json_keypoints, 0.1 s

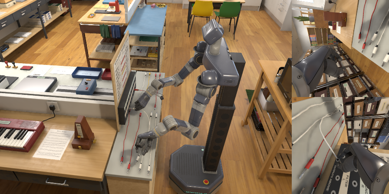R 542 93 104, 70 -5 -72, 8 100 1, 2, tips 11 34 124, 17 58 125, 7 45 63, -10 43 56, -22 41 51. L 446 563 189, 25 66 -71, -93 36 1, 13, tips 16 -27 124, 16 -66 125, 7 -43 74, -9 -40 66, -22 -39 60. Base. Camera 316 1390 1222, 9 -79 -61, -99 -11 -1
{"right": {"points": [458.6, 99.8, 190.1, 541.2, 82.2, 104.1, 543.1, 104.3, 104.2], "thumb": [11.5, 34.3, 124.1], "index": [16.7, 57.7, 125.1], "middle": [6.6, 45.2, 62.6], "ring": [-10.4, 43.2, 56.2], "little": [-21.8, 41.5, 51.2]}, "left": {"points": [415.8, 483.9, 273.7, 430.5, 568.9, 188.8, 460.8, 557.2, 188.5], "thumb": [15.6, -27.4, 124.1], "index": [15.6, -66.3, 125.1], "middle": [6.6, -43.4, 73.7], "ring": [-9.5, -39.9, 65.6], "little": [-21.6, -39.1, 59.9]}, "base": [0.0, 0.0, 0.000]}

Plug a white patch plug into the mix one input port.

{"right": {"points": [461.7, 99.7, 190.3, 544.4, 83.2, 104.4, 546.1, 103.2, 104.5], "thumb": [13.5, 41.8, 122.2], "index": [17.8, 49.5, 122.4], "middle": [6.6, 44.4, 63.1], "ring": [-10.6, 43.5, 56.1], "little": [-21.3, 41.3, 51.0]}, "left": {"points": [415.8, 483.8, 273.8, 430.5, 568.8, 188.8, 460.8, 557.1, 188.6], "thumb": [16.1, -27.4, 124.0], "index": [15.5, -66.0, 125.0], "middle": [6.6, -43.5, 73.8], "little": [-21.0, -38.8, 59.7]}}
